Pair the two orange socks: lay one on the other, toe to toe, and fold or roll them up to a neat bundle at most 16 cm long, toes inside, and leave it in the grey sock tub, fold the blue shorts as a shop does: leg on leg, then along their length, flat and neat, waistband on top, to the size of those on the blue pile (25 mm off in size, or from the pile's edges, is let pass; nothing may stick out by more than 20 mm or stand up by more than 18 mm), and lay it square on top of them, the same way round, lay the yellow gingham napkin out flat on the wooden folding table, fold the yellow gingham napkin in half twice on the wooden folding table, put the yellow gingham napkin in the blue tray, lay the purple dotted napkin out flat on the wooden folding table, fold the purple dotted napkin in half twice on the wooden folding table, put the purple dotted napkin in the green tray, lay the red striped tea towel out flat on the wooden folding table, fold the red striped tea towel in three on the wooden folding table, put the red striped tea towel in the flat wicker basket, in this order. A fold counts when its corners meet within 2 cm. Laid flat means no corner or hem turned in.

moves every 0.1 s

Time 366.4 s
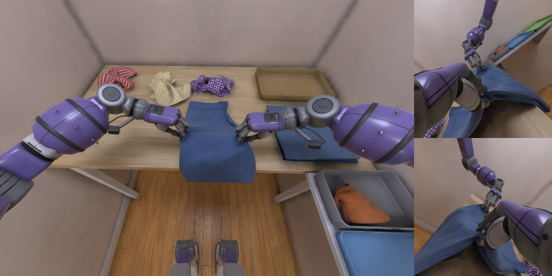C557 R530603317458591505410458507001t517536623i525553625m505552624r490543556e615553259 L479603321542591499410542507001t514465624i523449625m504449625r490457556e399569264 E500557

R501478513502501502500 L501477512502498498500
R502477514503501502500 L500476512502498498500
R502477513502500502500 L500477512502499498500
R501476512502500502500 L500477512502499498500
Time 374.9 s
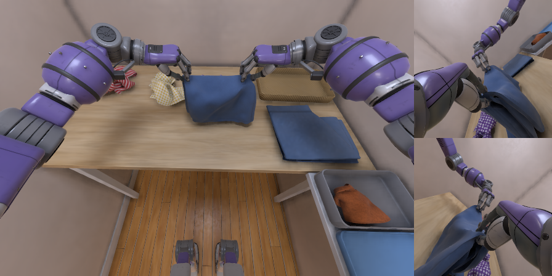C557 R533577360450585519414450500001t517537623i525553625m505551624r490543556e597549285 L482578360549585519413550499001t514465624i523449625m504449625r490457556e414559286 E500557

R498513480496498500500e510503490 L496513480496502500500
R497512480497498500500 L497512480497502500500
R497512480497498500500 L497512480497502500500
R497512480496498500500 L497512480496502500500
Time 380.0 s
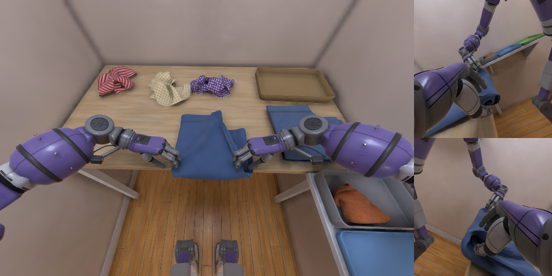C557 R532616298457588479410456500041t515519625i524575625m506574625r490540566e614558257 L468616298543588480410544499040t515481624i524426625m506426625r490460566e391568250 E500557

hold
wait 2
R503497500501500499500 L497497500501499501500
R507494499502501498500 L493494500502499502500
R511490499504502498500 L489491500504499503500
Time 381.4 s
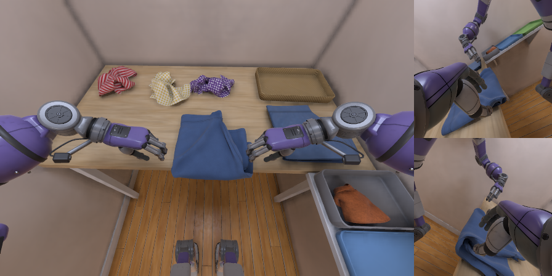C557 R541600298467594497406467500040t515519625i524575625m506574625r490540566e623543247 L460600298532595498405532499040t515481624i524426625m506426625r490460566e381552243 E500557

R503488500502501498500 L498488500
R501494500501501499500 L499494500501499501500
hold
L500500500
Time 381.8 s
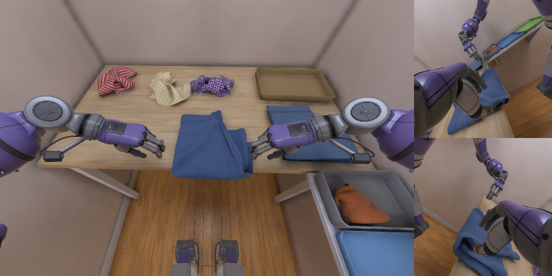C557 R542597298469595500405469500040t515519625i524575625m506574625r490540566e624541246 L459597298530595501405530499040t515481624i524426625m506426625r490460566e380549242 E500557

hold
R500500501 L500500501t500503500i500497500m500497500
R498499506499503499500 L501499505500497500500t500508500i500492500m500492500
R495499513499507497500 L502499510499493501500
R491499520499512495500e497501512 L503499516499489503500
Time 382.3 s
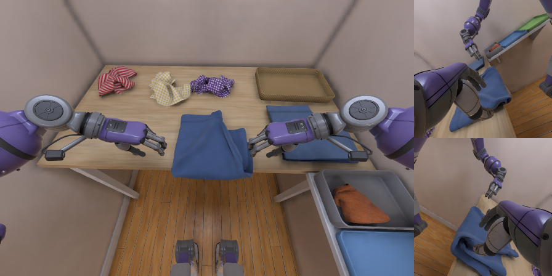C557 R541597300471596500405471505040t515519625i524575625m506574625r490540566e623541247 L459597301530595501405530494053t515487624i524419625m506419625r490460566e380549242 E500557

R488498525498516494500 L503499520499485504500e501498507
R487497527498517494500 L504498522499484504500
R487497528498517494500 L503497523499483504500
R487498527498517494500 L504497522499483504500
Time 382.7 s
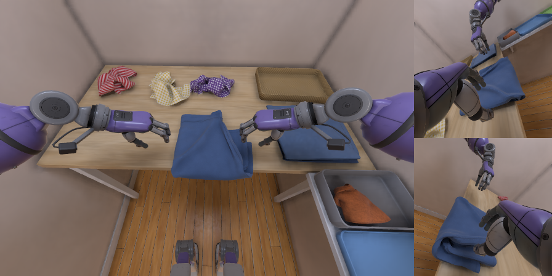C557 R536596312480598503406480528040t515519625i524575625m506574625r490540566e621543255 L461596310523597505407524472056t515488624i524418625m506418625r490460566e381549246 E500557

R487497527498518494500 L503497522499484504500
R488497528498518494500 L504497522499484503500
R488497528498517494500 L504498522499484504500
R488499528498517494500 L504498523499483504500
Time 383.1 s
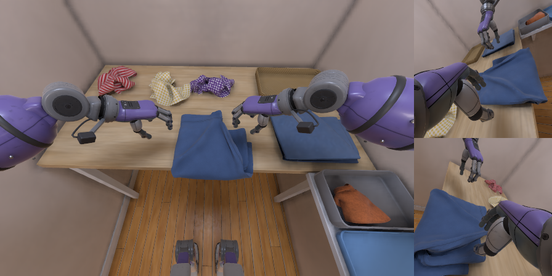C557 R531595324490599503415490552040t515519625i524575625m506574625r490540566e615545265 L462595319516598508415517450056t515488624i524418625m506418625r490460566e383552251 E500557

R488501527497517494500 L504499523498484503500
R487504527496517495500 L505502523497484503500
R487507526495517496500 L506505523496485502500
R487510525494517497500 L507507524495485502500
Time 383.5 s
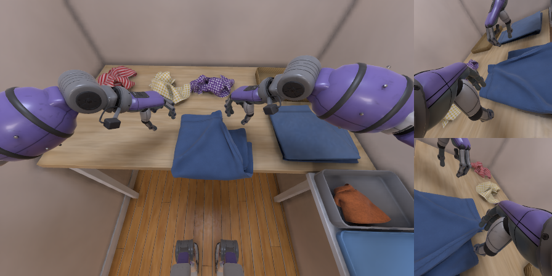C557 R526596335498600498431499572040t515519625i524575625m506574625r490540566e606549276 L464596330510599506429511431056t515488624i524418625m506418625r490460566e389557258 E500557

R486512525493517497500 L507509524495486501500
R485514525493517497500e470505525 L507510524494486501500
R485514525493517497500 L507510523494485501500
R485513525493517498500 L507509523494485501500
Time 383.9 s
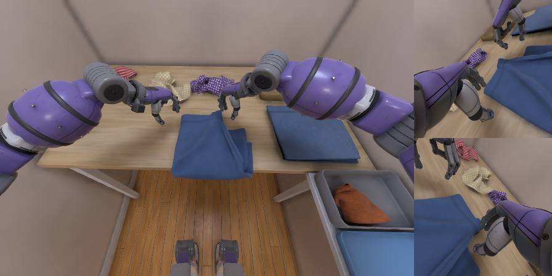C557 R519602346500599488451511587040t515519625i524575625m506574625r490540566e593552287 L467600340508600499446503416056t515488624i524418625m506418625r490460566e397563267 E500557

R485513524493516498500 L506510523494486501500
R486513523493516498500 L506509523495486502500
R486513523493516498500 L507509522495486502500
R489510519495513498500 L506507518496489501500
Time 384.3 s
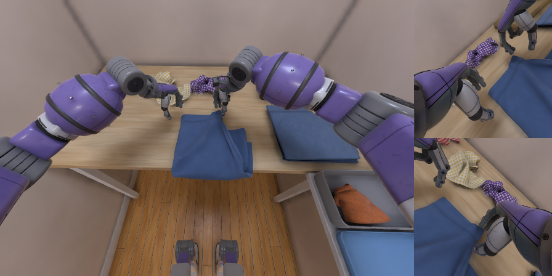C557 R513608355498597476474522594040t515519625i524575625m506574625r490540566e578554295 L469604349507599491464494407056t515488624i524418625m506418625r490460566e407566276 E500557

R492507513497510498500 L504506513497492501500
R496504507 L501503507
L500501502500499500500
R501500500500500500500
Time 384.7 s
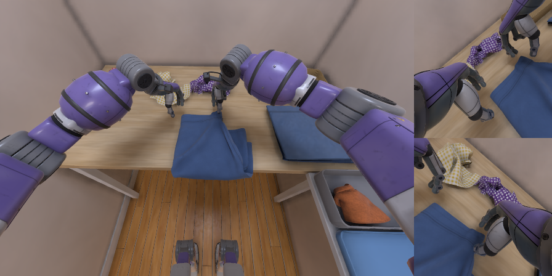C557 R511610359498596474483526595040t515519625i524575625m506574625r490540566e572554297 L470606353507599489471491405056t515488624i524418625m506418625r490460566e411566279 E500557

L500500499500500500500
R500500500 L500500500
R500501501
R499506504502500500500
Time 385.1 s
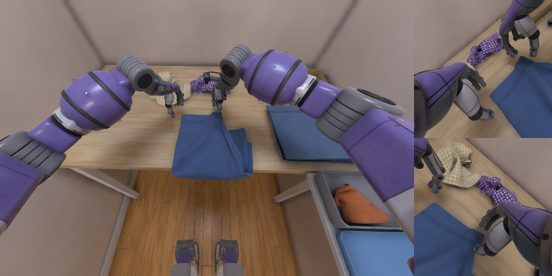C557 R511610359498596474483525595040t515519625i524575625m506574625r490540566e572554297 L470606353507599489471491405056t515488624i524418625m506418625r490460566e411566279 E500557

R499513507503500501500
R498516509503500501500
R498516508503500501500
R499514506
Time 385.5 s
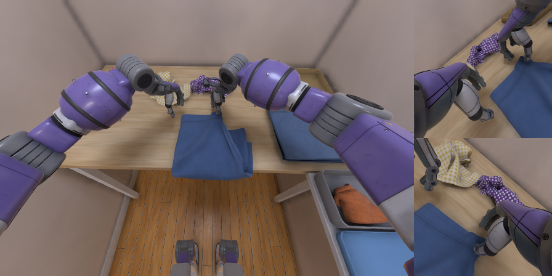C557 R510617363497597478482521596040t515519625i524575625m506574625r490540566e569557296 L470606353507599489471491405056t515488624i524418625m506418625r490460566e411566279 E500557

R500512503501500500500
R500510501
R500509500
R500509500
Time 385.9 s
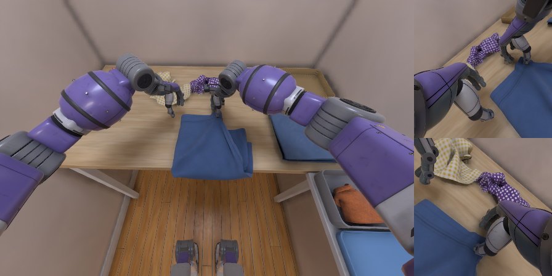C557 R510621363497598478482521596040t515519625i524575625m506574625r490540566e568559296 L470606353507599489471491405056t515488624i524418625m506418625r490460566e411566279 E500557

R501508500
R501505500
R500502500
R500501500
hold
Rt500503500i500497500m500498501
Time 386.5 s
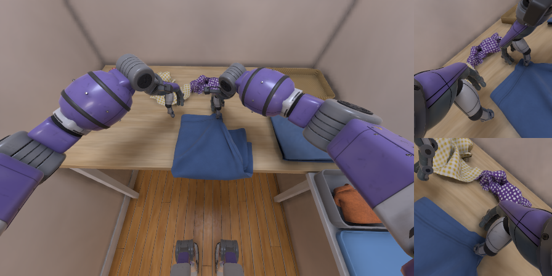C557 R510623364497598478482521596040t515519625i524574625m506574625r490540566e567560296 L470606353507599489471491405056t515488624i524418625m506418625r490460566e411566279 E500557

R501501498t500509500i500492500m500492500e503498500
R501502495t500513500i500488500m500488500e505498500
R501502494t500512500i500488500m500488500
R501501495t500504499i500498500m500499500
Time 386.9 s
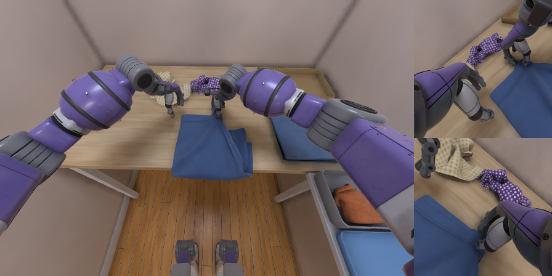C557 R511623362497598478482521596017t515530625i524563626m506562625r490540566e569559295 L470606353507599489471491405056t515488624i524418625m506418625r490460566e411566279 E500557

R501501495t501515495i499493497m500493497r500500498
R501501495t503525490i498487495m499488494r500500497
Rt504530486i498484494m499484493r500500497
Rt503521490r500500497
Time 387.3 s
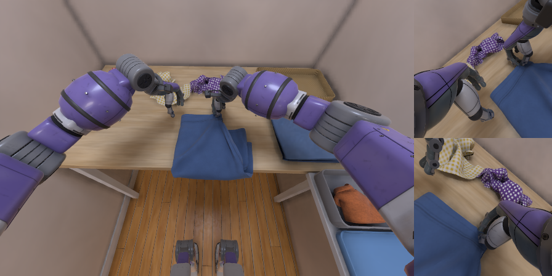C557 R511623360497598478482521596000t516544620i523556623m506555622r490540563e571560295 L470605353507599489471491405056t515488624i524418625m506418625r490460566e411566279 E500557

Rt502518491i498490496m500492496r500500497
Rt502515493i498490497m500493497r500500497
Rt501512495i498491498m500494498r500501497
Rt501509497i498493498m499495499r500501497
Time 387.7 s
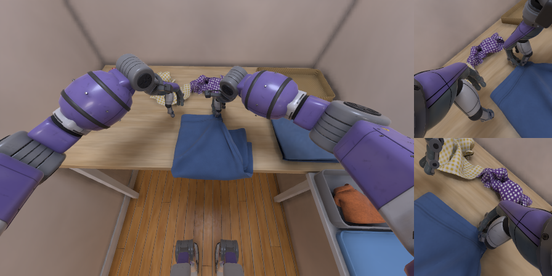C557 R511623360497598478482521596000t517545621i524556624m506554623r490540559e571560295 L470605353507599489471491405056t515488624i524418625m506418625r490460566e411566279 E500557

Rt500506498i498494498m499496499
Rt501511496i498492497m499494498r500501498
R500500500t501513495i498491497m500493497
R500499500r500501499
R500498500t501514494i498490496r500501499
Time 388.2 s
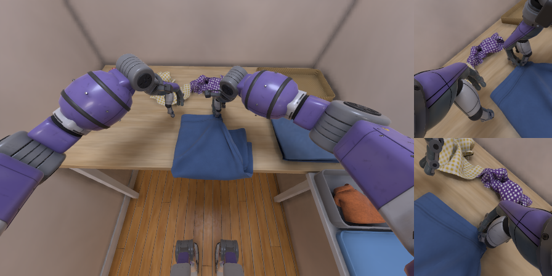C557 R511623360497598478482521596000t516544622i523556625m506554623r490542556e571560295 L470605353507599489471491405056t515488624i524418625m506418625r490460566e411566279 E500557

Rm500493497
hold
hold
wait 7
R500497499
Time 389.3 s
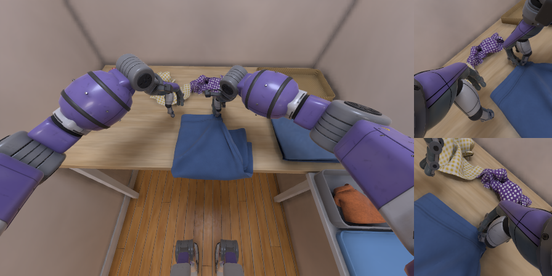C557 R511623360497598478482521596000t516544622i523556625m506553624r490543555e571559295 L470605353507599489471491405056t515488624i524418625m506418625r490460566e411566279 E500557

R500495499499501500500
R500491499499502500500
R500489498498502500500
R501490497498502499500
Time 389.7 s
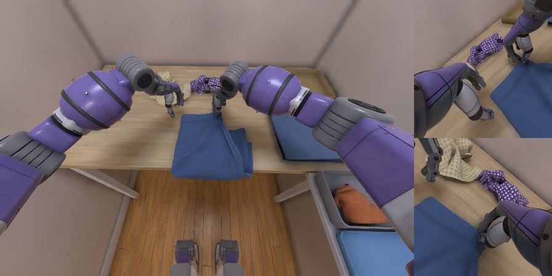C557 R511619359496597476485523596000t516544622i523555625m506553624r490543555e571558295 L470605353507599489471491405056t515488624i524418625m506418625r490460566e411566279 E500557

R501492496498502499500
R502495493498502500500
R503497491497502500500
R503499489497502499500
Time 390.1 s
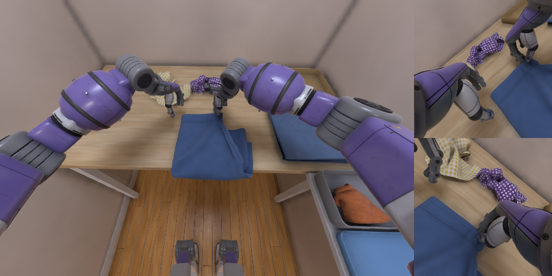C557 R512617356496596473488526596000t516544622i523555625m506553624r490543555e573557295 L470605353507599489471491405056t515488624i524418625m506418625r490460566e410566279 E500557

R502500489497502499500
R502501489497502500500
R503502490496502500500
R502504493496501500500
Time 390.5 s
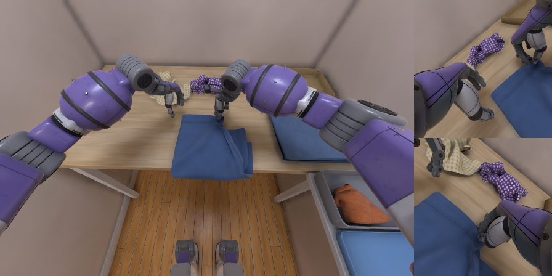C557 R513617351496595469491531595000t516544622i523556625m506553624r490543555e575558294 L470605353507599489471491405056t515488624i524418625m506418625r490460566e411566279 E500557

R501505495497501500500
R500506497498500500500
R500505498498500499500
R500503499
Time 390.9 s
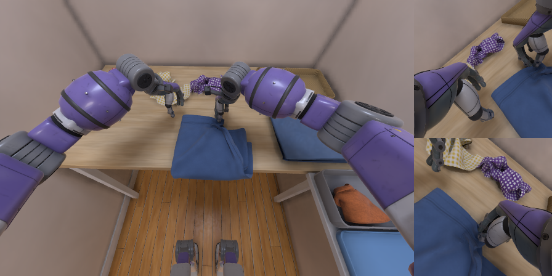C557 R513619350496594466491534594000t516544622i523556625m506553624r490543555e574559294 L470605353507599489471491405056t515488624i524418625m506418625r490460566e411566279 E500557

R500501500
hold
hold
R500501501501499501500
R499501503503499501500t500505498i499497499m500500499r500499503
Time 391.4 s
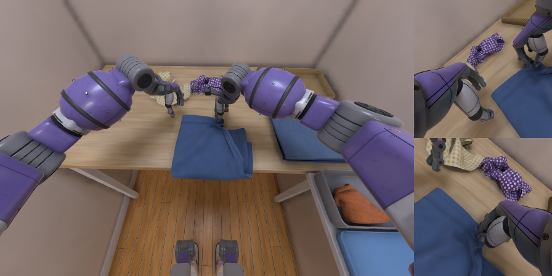C557 R513620351496594467490533594000t516544622i523556625m506553624r490543555e574559294 L470605353507599489471491405056t515488624i524418625m506418625r490460566e411566279 E500557

R499502504504498500500t499487502i500510501m500513501r500499505
R499502504504498500500t499474503i500519501m500521502r500496507
R499502503503498501500t499473502i501519500m500520501r500498507
R499501504503498501500t500484501i501513500r500500506
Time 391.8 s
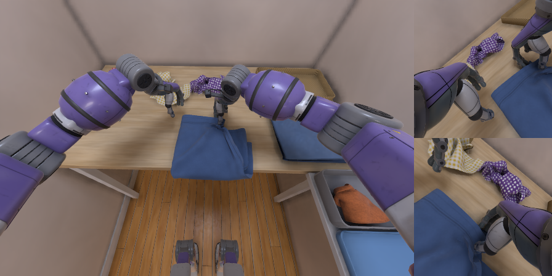C557 R513620352496596471488528595039t515520624i524574625m506575625r490539564e575560293 L470605353507599489471491405056t515488624i524418625m506418625r490460566e411566279 E500557

R499501504504499500500t500494500i500505500m500504500r500501503
R499501503504499500500i500501500
R500501502i500499500
hold
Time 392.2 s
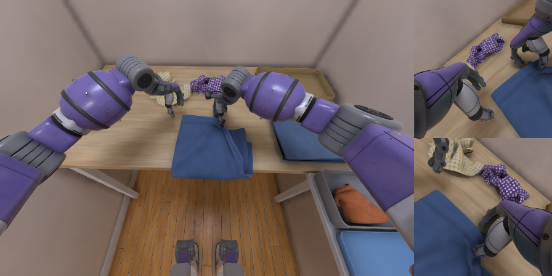C557 R513621354496597475486524596044t515517624i524577626m506577625r490540566e575560293 L470605353507599489471491405056t515488624i524418625m506418625r490460566e411566279 E500557

hold
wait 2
R499501499501500500500 L506509502499501501500
R498502499502500500500 L511519505e512503506
R498502499503500501500 L515524506498502501500
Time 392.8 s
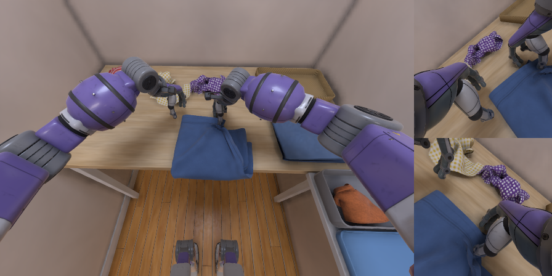C557 R512621354496597477486523596044t515517624i524576626m506577625r490540566e575561293 L472610354506599488471490405056t515489624i524418625m506418625r490460566e413567280 E500557

R498502499503500501500 L513522506499502501500
R499502498503500500500 L510519504499502501500
R500502499503500500500 L505515503
R500502500 L502513501
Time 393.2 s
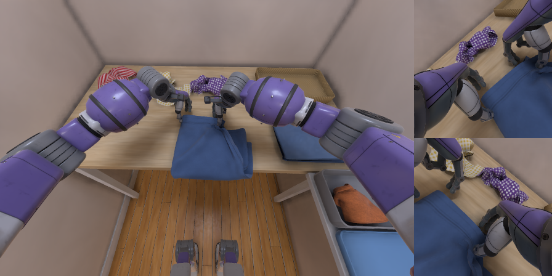C557 R512622353496598481486518597044t515517624i524576626m506577625r490540566e576562291 L476618356505599485468488406056t515489624i524418625m506418625r490460566e419570282 E500557

R500502500501500500500 L501513500
R500502500502500500500 L500512500
R500503500 L500511500
R500502499501500501500
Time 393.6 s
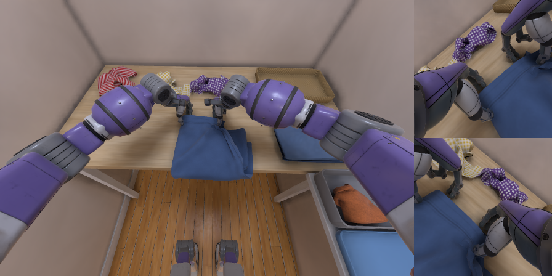C557 R512623354495599483486516598044t515517624i524576626m506576625r490540566e577562291 L477623356505599486468488406056t515489624i524418625m506418625r490460566e420571281 E500557

hold
R500502500500500500500 L500502499m500499501
hold
Rt500503500i500497500m500498501 Lt500496500i500503500m500502501
